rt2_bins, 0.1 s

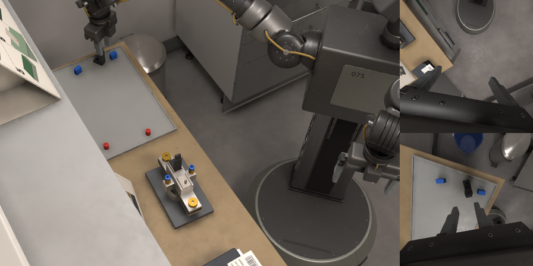R 33 -828 109, 0 1 -100, -97 23 0, 36. L 457 -20 342, 0 0 -100, 0 100 0, 110. Base. Camera 1225 -267 1502, -56 -11 -82, -25 97 5

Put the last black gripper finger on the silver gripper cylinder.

0 125 125 127 128 128 128 172 128 128 128 128 128 128 0 128 128 128
